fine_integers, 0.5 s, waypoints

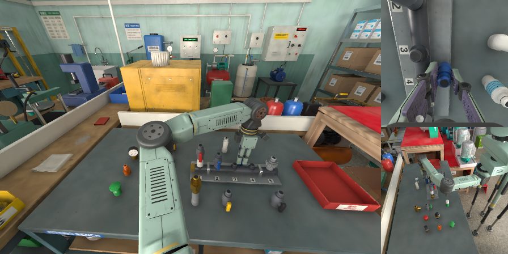R 707 -222 55, 0 0 -100, 100 -4 0, 23. Base. Camera 245 2 516, 84 1 -54, 2 -100 0
70695,-22228,5512,-22644,-21745,12,2314,0,0,0

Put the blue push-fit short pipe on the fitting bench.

69689,-22438,11166,-22644,-21748,4,1419,-1,-2,-1
